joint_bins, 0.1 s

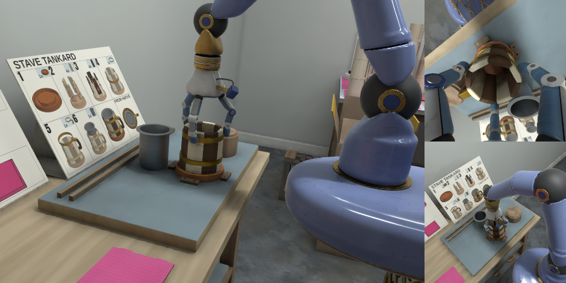R joints 3 17 4 118 -3 45 -26, 449 1 936, 0 -2 -100, 87 49 -1, 94, tips 0 -59 147, 46 26 146, -47 26 146. Torso joints 518. Base. Camera 179 833 1220, 26 -91 -33, -95 -31 9

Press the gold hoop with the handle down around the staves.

128 127 128 127 128 129 128 144 128 112 131 149 142 136 109 140 135 128 128 128 128
